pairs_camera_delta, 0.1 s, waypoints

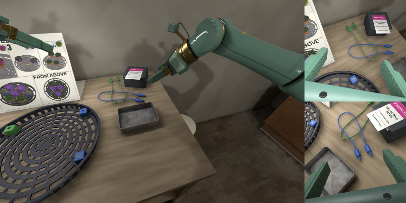R 16 -105 446, -69 33 65, 36 -62 69, 92. L -324 -155 325, 29 4 96, 92 26 -29, 92. Base. Head 5 42. Camera 385, 0 -74 -67

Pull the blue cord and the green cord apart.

R: position x=-10 y=+9 z=+28 rotation rx=+0.1 ry=-0.8 rz=+0.5 grip=-27 | L: position x=+20 y=+12 z=+91 rotation rx=-3.4 ry=-11.4 rz=-9.0 grip=-27 | base forward=+0 left=+0 turn_left=+0.0 | head pan=-0.3 tilt=-0.2
